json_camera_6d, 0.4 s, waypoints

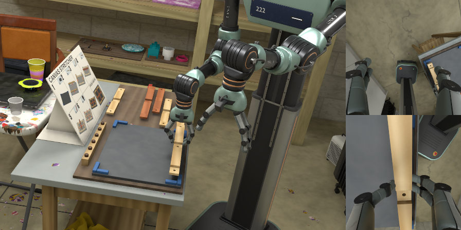R 23 99 1629, -11 89 44, 99 13 -2, 27, tips 0 -22 144, 12 22 146, -12 22 146. L 138 58 1154, -13 88 45, -82 -35 45, 126, tips 0 75 145, 12 -74 147, -12 -74 147. Base. Camera 891, 13 -88 -45
{"right": {"position": [0.023, 0.099, 1.629], "rotation": [0.076, -0.432, 0.899, 0.991, 0.133, -0.020], "gripper": 0.027, "thumb": [0.000, -0.022, 0.144], "index": [0.012, 0.022, 0.146], "middle": [-0.012, 0.022, 0.146]}, "left": {"position": [0.138, 0.058, 1.154], "rotation": [-0.557, 0.313, -0.769, -0.821, -0.348, 0.453], "gripper": 0.126, "thumb": [0.000, 0.075, 0.145], "index": [0.012, -0.074, 0.147], "middle": [-0.012, -0.074, 0.147]}, "base": [0.000, 0.000, 0.000]}

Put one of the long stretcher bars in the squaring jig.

{"right": {"position": [0.021, 0.106, 1.632], "rotation": [0.077, -0.427, 0.901, 0.991, 0.129, -0.023], "gripper": 0.013, "thumb": [0.000, 0.008, 0.130], "index": [0.012, -0.003, 0.136], "middle": [-0.012, -0.003, 0.136]}, "left": {"position": [0.137, 0.056, 1.155], "rotation": [-0.557, 0.312, -0.769, -0.821, -0.348, 0.453], "gripper": 0.126, "thumb": [0.000, 0.075, 0.145], "index": [0.012, -0.074, 0.147], "middle": [-0.012, -0.074, 0.147]}, "base": [0.000, 0.000, 0.000]}
